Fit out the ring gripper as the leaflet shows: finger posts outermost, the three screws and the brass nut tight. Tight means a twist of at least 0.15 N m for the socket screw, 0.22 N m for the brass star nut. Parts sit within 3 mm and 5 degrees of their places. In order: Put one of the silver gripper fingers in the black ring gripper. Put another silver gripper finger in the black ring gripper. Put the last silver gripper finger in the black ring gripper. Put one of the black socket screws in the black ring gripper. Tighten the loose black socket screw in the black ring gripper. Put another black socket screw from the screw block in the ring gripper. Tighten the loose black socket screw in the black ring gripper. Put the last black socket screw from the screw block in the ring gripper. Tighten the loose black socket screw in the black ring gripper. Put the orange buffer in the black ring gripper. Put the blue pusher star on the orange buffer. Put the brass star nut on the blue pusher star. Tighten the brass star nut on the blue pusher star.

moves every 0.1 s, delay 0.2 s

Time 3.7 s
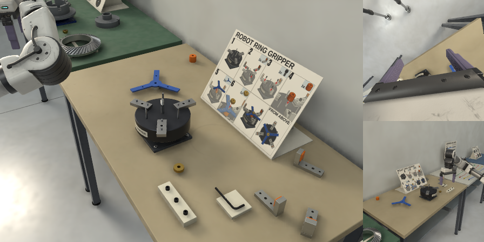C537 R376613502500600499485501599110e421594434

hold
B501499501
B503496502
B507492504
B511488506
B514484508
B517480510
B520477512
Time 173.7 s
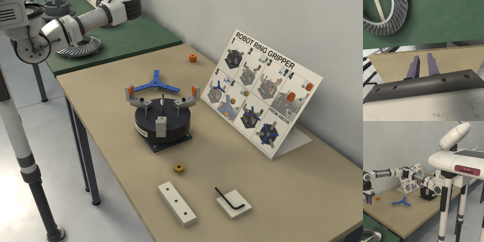C537 R419655652500600500578500563020e450607567

B502508501
B502506501
hold
hold
hold
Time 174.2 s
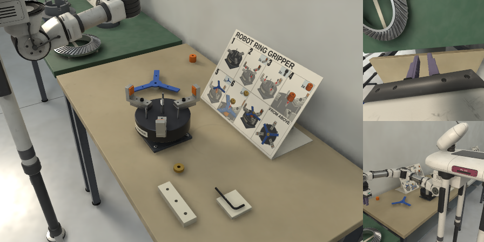C537 R418655657500600500578500563020e449607572

hold
hold
hold
R510503497500499500534
R522506494500498500500
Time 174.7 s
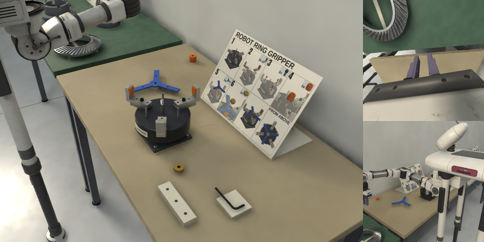C537 R418655656500600500578500563020e449607572

R536510490500497500500
R544512488500497500500
R549514486500500500500e514507478
R550514486500503500500e513506477
R551514485e511505480
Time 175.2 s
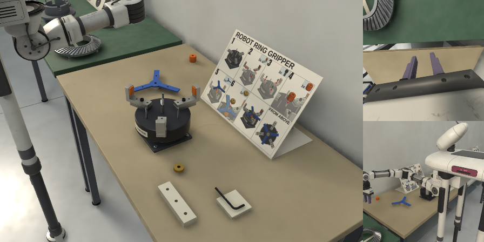C537 R434659652500600500575500566040e454610565

R551515485
R551515485
R551515486
R551516486
R551516486e504506490
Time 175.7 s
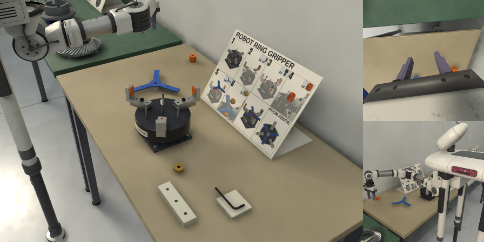C537 R460667645499600500577500564054e459614555

R550516486e503505494
R550516485500500499500e502506495
R550518486e500507498
R550519486
R547518487
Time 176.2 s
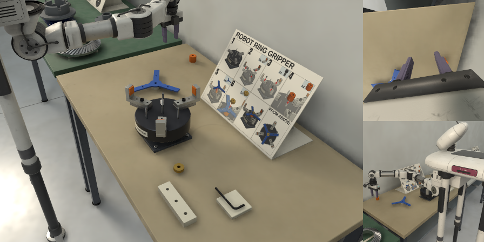C537 R489677637500600500577500564054e461619551

R541518489
R530517492
R519515495
R510509498
hold
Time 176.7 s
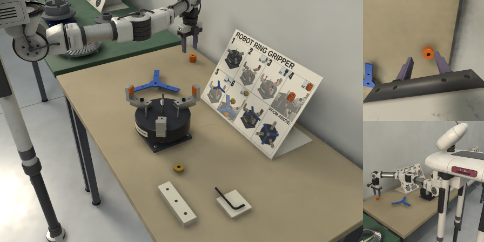C537 R507685633499600500577500564054e460623555

hold
hold
hold
R500500500500499500500
R501503500e499497502
R503508502
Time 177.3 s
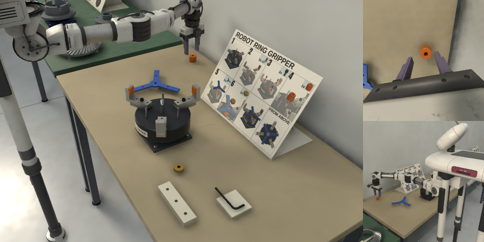C537 R509687632500600500576500564054e459624556

R504514503
R503520502
R502519501
R501514500
R501508500
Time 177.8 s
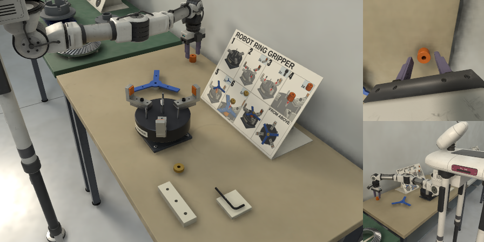C537 R510694633500600500576500565054e457627560

R500504500
hold
hold
R500500500500500500460
R500500500500500500460
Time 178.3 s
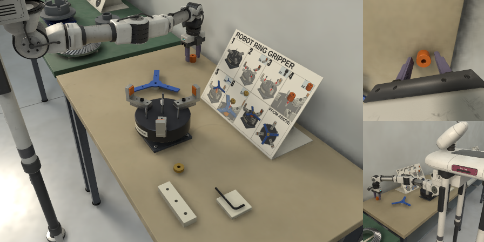C537 R510696633500600500576500565054e457628560

R500500500500500500460
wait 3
R500500500500500500460
R500500500500500500467
hold
hold
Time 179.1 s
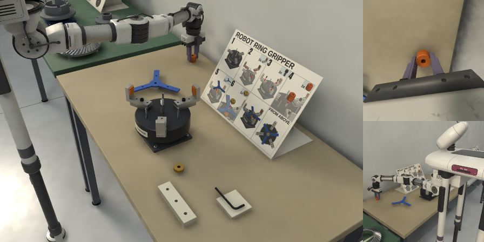C537 R510696633500600500576500565032e457628560

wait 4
R499494494
R497487487
R496483476
R493482467
R492482460e516489445
R491483458500501501500
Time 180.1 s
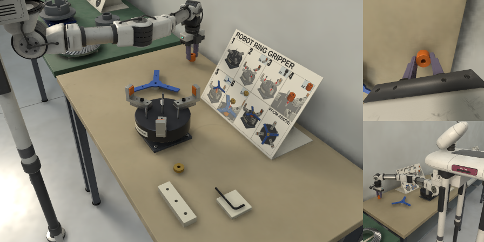C537 R509691626501600500576499565032e461626551

R491486461
R493488468
R496493481499500500500
hold
hold
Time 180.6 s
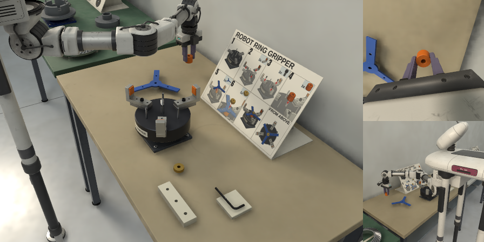C537 R505683607500600501577499564032e467622524

hold
R497495484
R493489467
R491484453e499490451
R489483448
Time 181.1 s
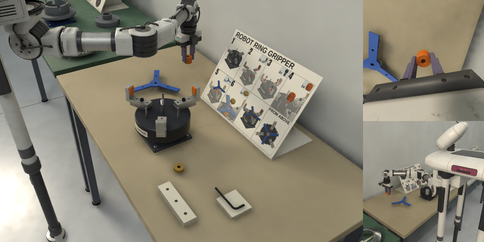C537 R504682603501600500577500564032e467622522

R488482445500501501500
R487483445
R488483444e485491450
R488483444499500501500e481488450
R488483444
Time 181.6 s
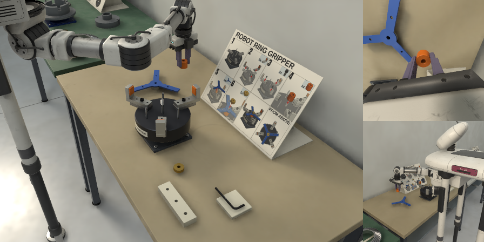C537 R498672573500600501577499563032e462617489

R487484444
R488484444
R488485444499501500500e470493457
R488485443e467491459
R488485443
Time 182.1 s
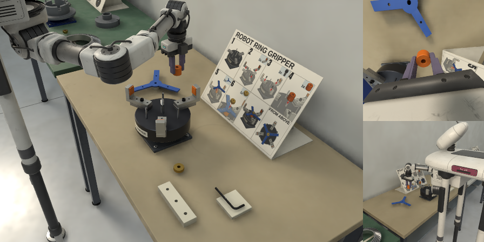C537 R492664545501600500578499563032e449614465

R487486444
R487487444
R488488444500501501500e460497469
R488489444
R488491446e458488476
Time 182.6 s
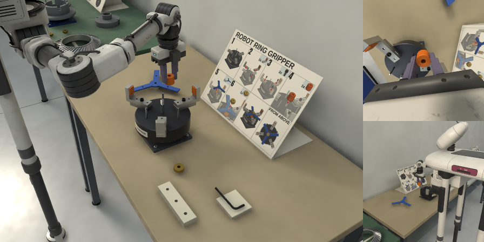C537 R486657515501600500578499563032e429612446

R489495450e459483480
R492501462e470488487
R495507476e482501492
R498507489
hold
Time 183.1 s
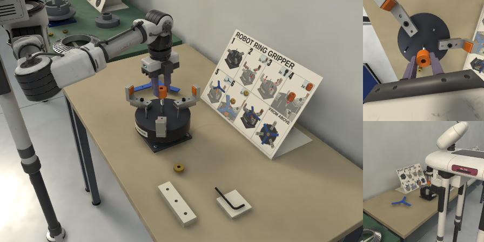C537 R482655494500600501578499562032e413608437

hold
hold
R501501506
R502501511
R502503511
R501504506
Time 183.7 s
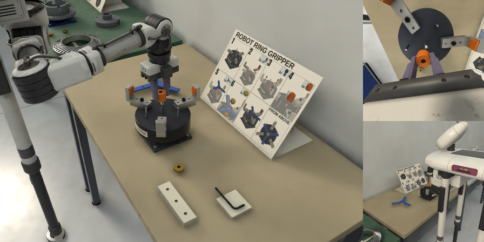C537 R482657493500600500578500562032e412609436

R500505503
R500506501
R501509500
R501512500
R500518500
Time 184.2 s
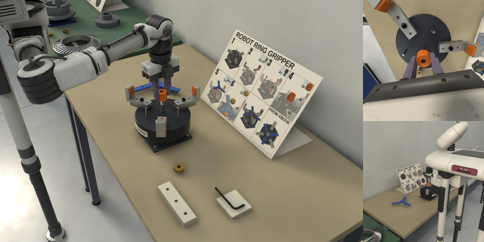C537 R482659496500600500578500562032e414610437

R500522500
R500522499e499509499
R500519499e500506500
R500514499
R500510500
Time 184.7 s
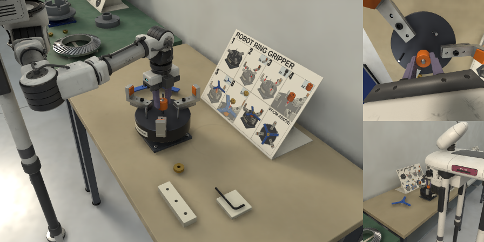C537 R482669496500600500578500562032e414615437

R500507500
R500505500
R500503499
hold
hold
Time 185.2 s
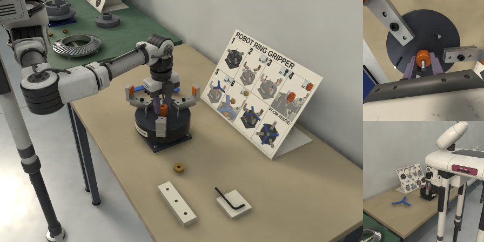C537 R482673496500600501578499562032e414617437

R500502500499500500514
R500502500499500500510
hold
hold
hold
hold
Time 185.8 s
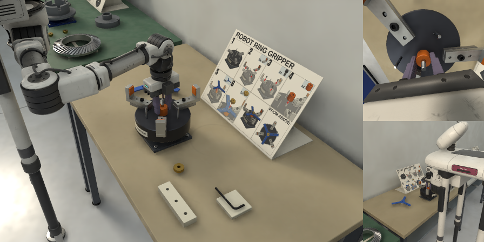C537 R482673496500600500578500562042e414617437

R500494500
R500483500
R500469501500499500500
R499458503500498500500e503479503
R498463516500488500500e509480506
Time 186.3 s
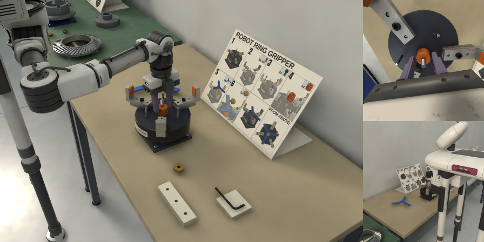C537 R482667496500600500578500563042e414614437

R495479535500472500500e520490511
R493497549500460501505e528498515
R492507553500457501500
R492512553500457500500
R492514553500457500497
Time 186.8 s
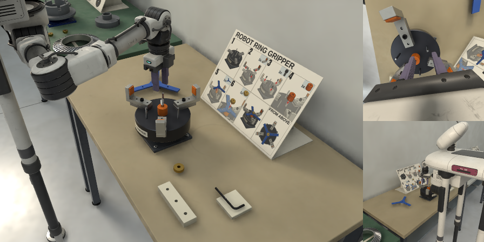C537 R480658511500600500546500589045e421609441

R493516552500457500500e535510526
R493518552500457500500e534509528
R493519552500458500500e533509530
R492519551500458500500e532510533
R493520550500459500500e531509537
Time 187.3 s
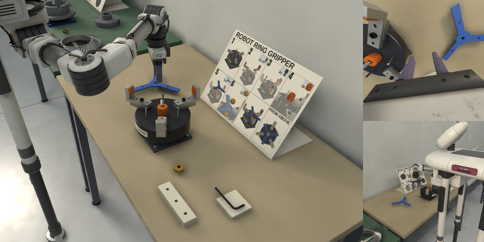C537 R475666541500600500463500593044e442615457

R493521551500459500500
R493522550500459500500
R493522549500460500500
R493523547501462500500e521509542
R494524544501464500500
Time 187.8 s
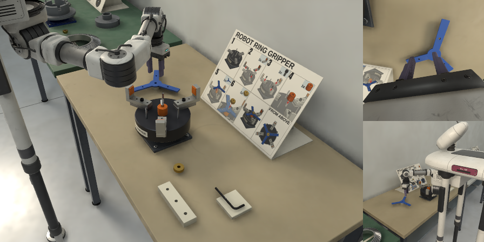C537 R471678567500600499410500543044e457621478

R495522536500470500500
R497519525500480500500
R498513513501489499500
R499506504
R500501501
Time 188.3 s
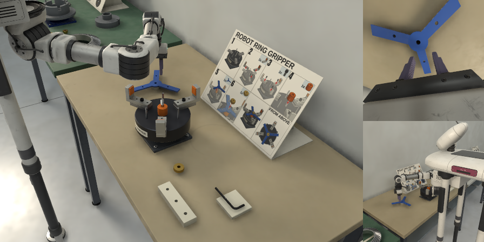C537 R468688583500600500400500499044e463626492

R501500500500500500500
hold
hold
R502507502500501500500
R505514505
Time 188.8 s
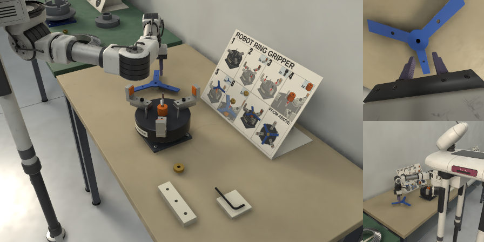C537 R468688583500600500400500498044e463626492

R504517504
R502514501
R501508499
R500503500
hold
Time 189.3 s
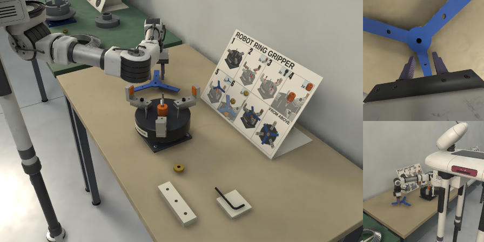C537 R470695584500600500400500499044e463630494

R500500500500500500460
R500500500500500500460
R500500500500500500460
R500500500
R500500500500500500460
hold
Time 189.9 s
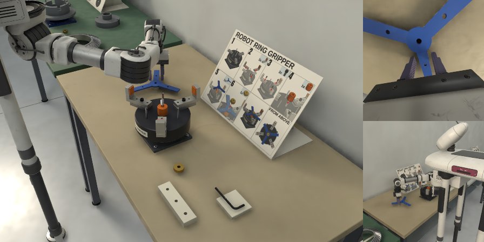C537 R470695585500600500400500499033e463630494

hold
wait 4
R500488500
R500476499
R500467496e500482495
R501466494e500479496
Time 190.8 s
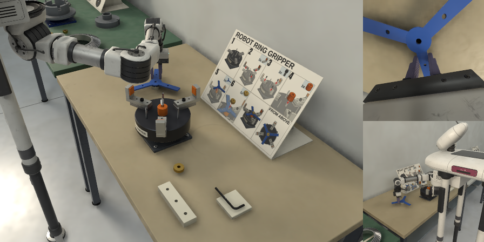C537 R470690584500600500400500499023e463628494

R501477496
R500491499
hold
hold
hold
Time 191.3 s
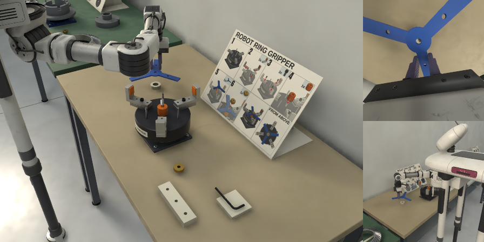C537 R470681583500600500400500499023e463622492

hold
R501486493e498489493
R501472485
R503462475
R504463467
R506465460e484484467
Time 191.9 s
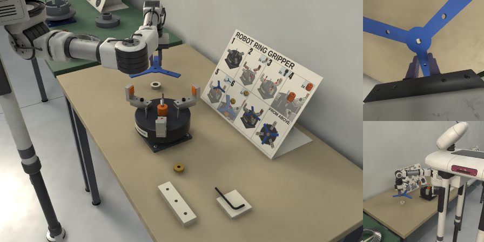C537 R471672577500600500400500499023e461617487

R506470455e480485463
R506476452e477489462
R507480450e474493461
R507485448e473498464
R507488447e470497464
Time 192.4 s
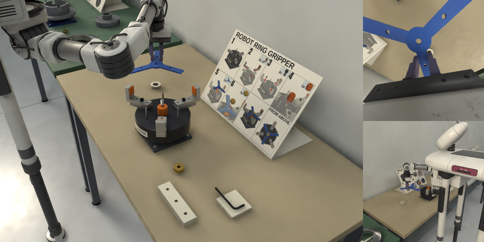C537 R475657554500600501400500499023e450611467

R507492447e465484465
R508494447499500500500e464483468
R508498446e466494472
R508502447e468505474
R507507450e471510478
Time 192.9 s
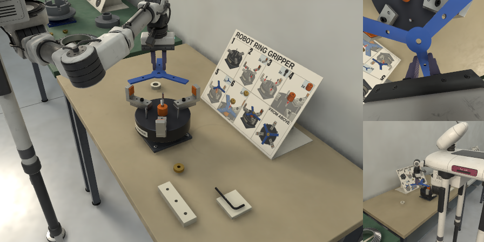C537 R479653527500600500400500498023e433607449

R506510456e474509482
R504514469
R503514482499500500500
R501509493
hold
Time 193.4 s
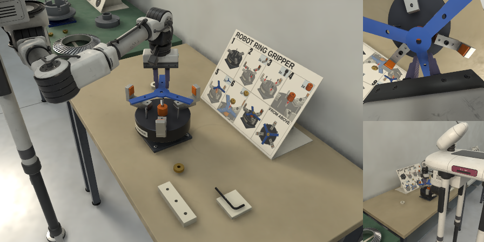C537 R482659508500600500400500498023e421612441

R500500500
hold
R500500501
R500502501
R500505501
R500506501
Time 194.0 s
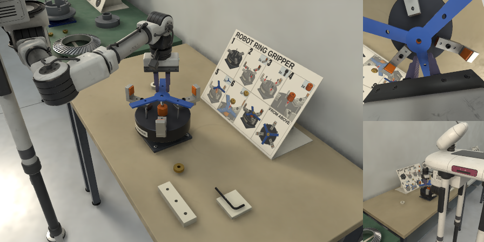C537 R482660507500600500400500498023e421613441

R500506500
R500507500
R500508500
R500508500
R500508500
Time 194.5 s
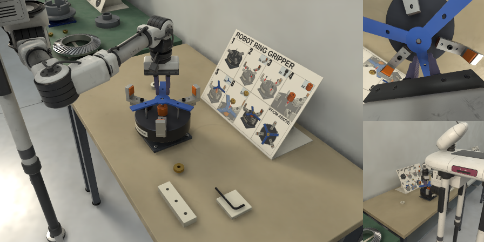C537 R482664508500600500400500498023e421615441

R500508500
R500509500
R500511500
R500507500
R500503500
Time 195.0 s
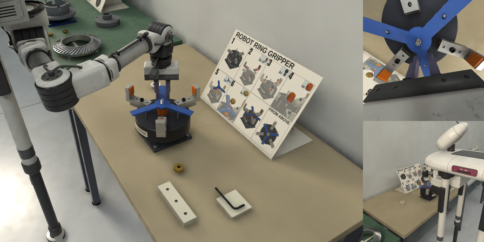C537 R482669508500600500400500498023e421618440

hold
hold
R500502500501500501514
R500502500501499500511
Re498498499
R500502500500500500500
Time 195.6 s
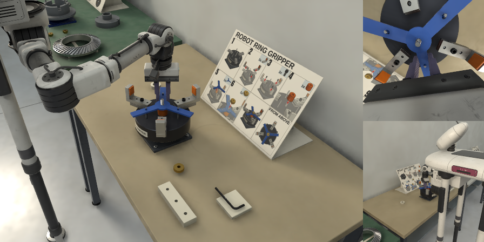C537 R482669508500600500400500498023e421618441

hold
hold
R500494500
R500484500
R502473492500497500500
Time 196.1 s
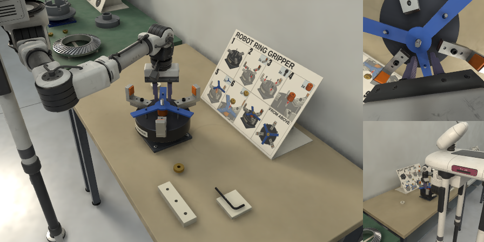C537 R482670508500600500400500498034e421617440

R504467479500492500500
R507468466500487500520e486486494
R509472457500483500500e481479493
R510477452500481501500e479477493
R510482449500481500500e481485494
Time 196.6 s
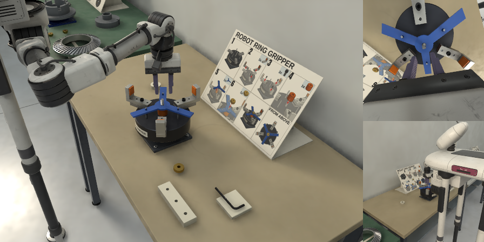C537 R484656498500600500401500485034e416610438

R511490448500480500500e484496494
R511497448500480500500e488502495
R511506449499480500500
R510516450499481500500
R509527456499483500500
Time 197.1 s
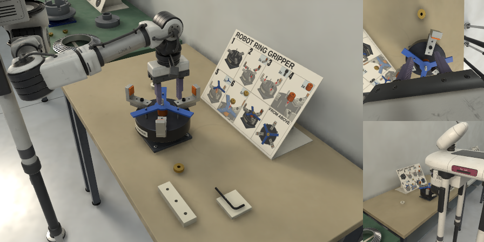C537 R490649474500600501411500454054e409607436

R508537463499486500500e496519497
R506545472499489499500e495520497
R504550481500492499500e496523497
R502551489
R502550494499498500500
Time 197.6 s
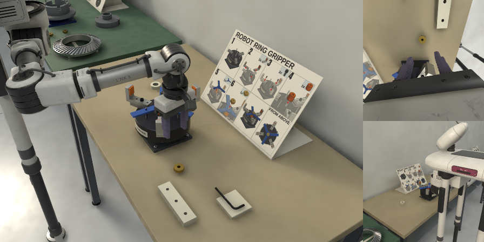C537 R495667452500600500428500431054e406618434

R501543498
R500532500
R500520500
Re499502500
hold
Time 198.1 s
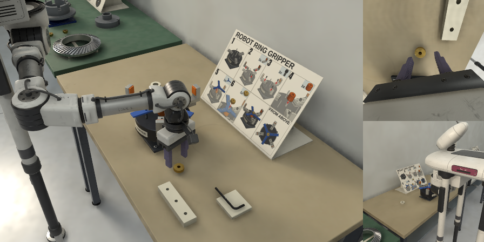C537 R495689450499600500430499428054e406629434

hold
hold
hold
R503509504
R506518508
R505521507
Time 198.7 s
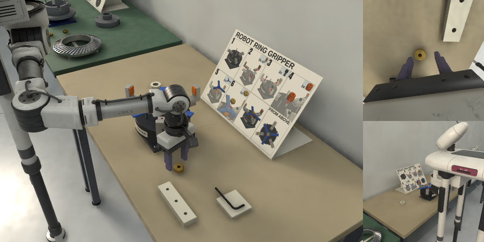C537 R495690450500600500430500428054e406629434

R502518502
R500511499
hold
hold
R500500501500500500460
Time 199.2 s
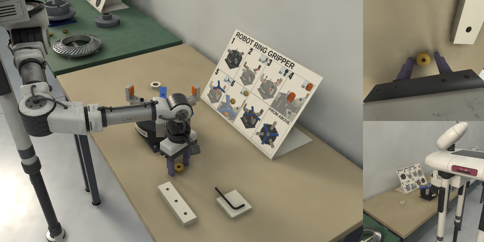C537 R497698452500600500430500428054e408633435

R500500501500500500460
R500500500500500500460
hold
R500500500500500500461
hold
hold
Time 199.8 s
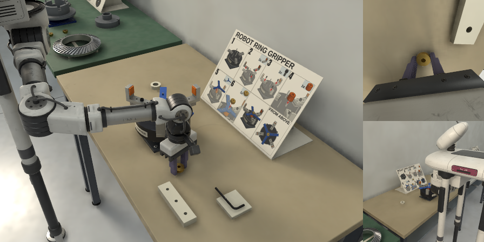C537 R497698452500600500430500428033e408633435

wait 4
R500488500e498490498
R500476500
R500467500
R499467500
R500477500
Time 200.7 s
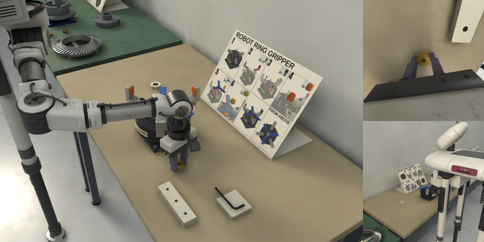C537 R497692452500600499430500428033e408629435

hold
hold
hold
hold
hold
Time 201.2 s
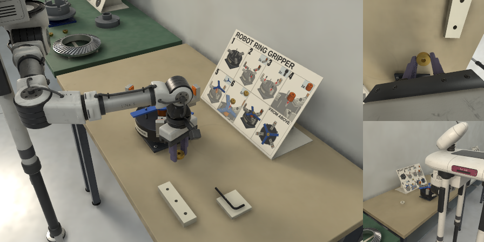C537 R497684452500600500430500428033e408626434

R499500499
hold
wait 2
R500485501
R500468502500499500500e499483499
R499454504500497500500e501475499
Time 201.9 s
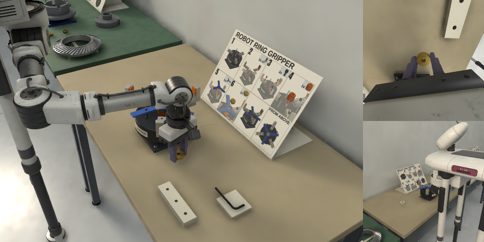C537 R496684452500600500430499428033e407625434

R497450508501493500500e500473500
R495450516501488500500
R493453523500482500500
R490458531500474501500
R488465538500468501500e503474504
